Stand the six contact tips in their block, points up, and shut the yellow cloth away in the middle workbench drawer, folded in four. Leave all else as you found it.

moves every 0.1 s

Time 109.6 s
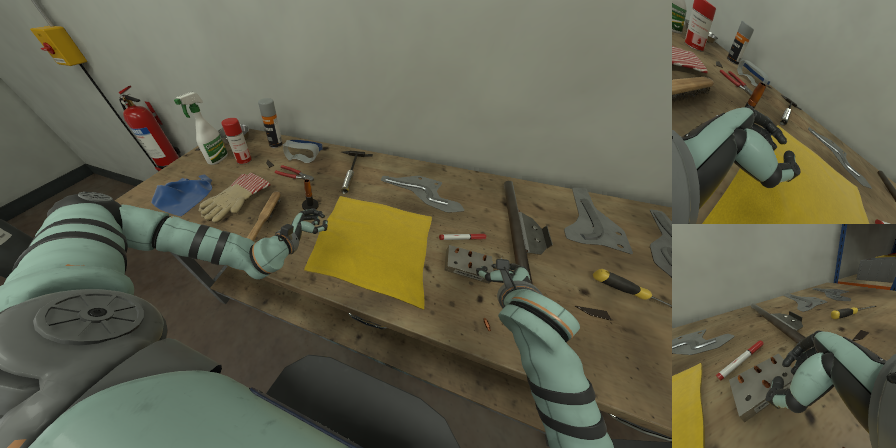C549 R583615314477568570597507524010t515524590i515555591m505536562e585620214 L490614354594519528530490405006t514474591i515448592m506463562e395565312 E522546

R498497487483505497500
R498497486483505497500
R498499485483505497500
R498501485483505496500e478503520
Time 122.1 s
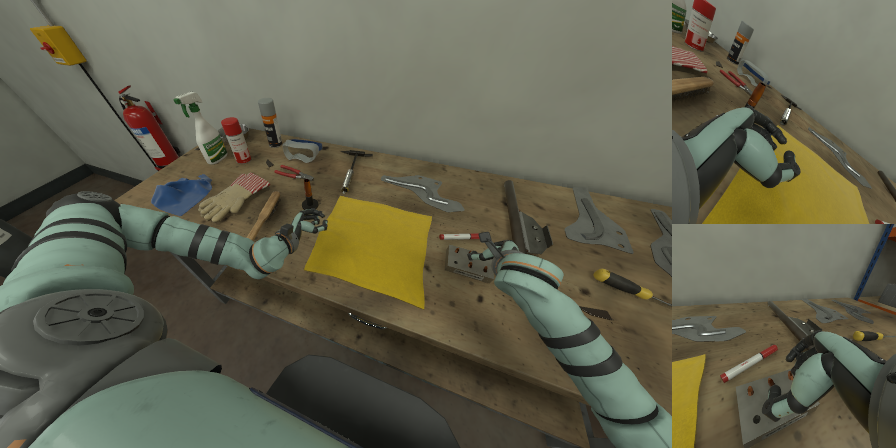C549 R585616328477580555592499539026t513513591i513565591m505537563e603605230 L490614354594519528530490405006t514474591i515448592m506463562e395565311 E522546

R493501507484499493500
R493502506484499493500
R494504505485499493500
R494504505485500493500e487494526
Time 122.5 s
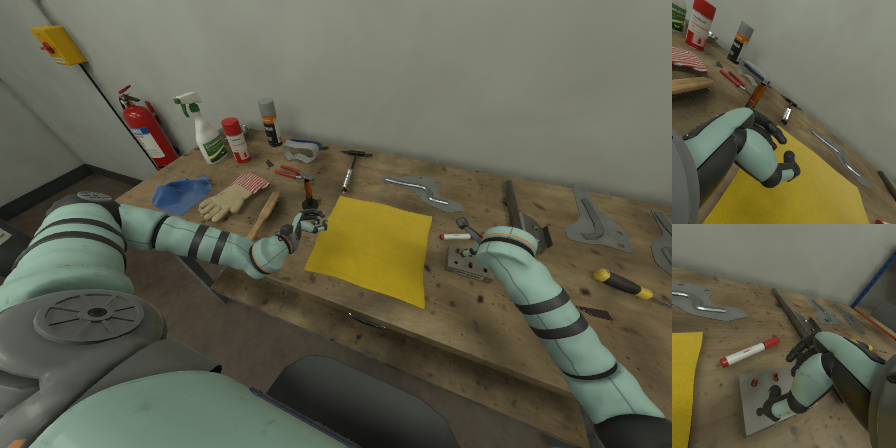C549 R582618331486593534591499541026t513513591i513565591m505537563e598604242 L490614354594519528530490405006t514474591i515448592m506463562e395565311 E522546

R494505505484500494500
R494506505484499494500
R494506506485499493500
R494505506486500493500
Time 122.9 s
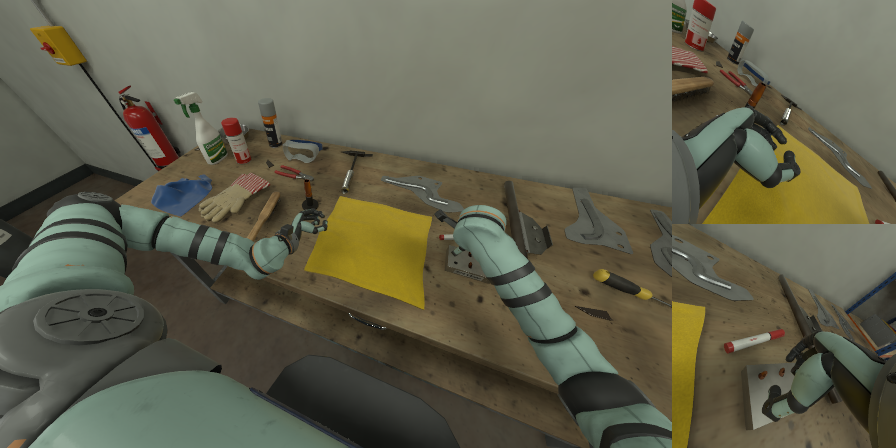C549 R580621334495599511591500542026t513513591i513565591m505537563e591602253 L490614354594519528530490405006t514474591i515448592m506463562e395565311 E522546

R496503504489500495500
R497500503492499497500
R499499501496500498500
hold
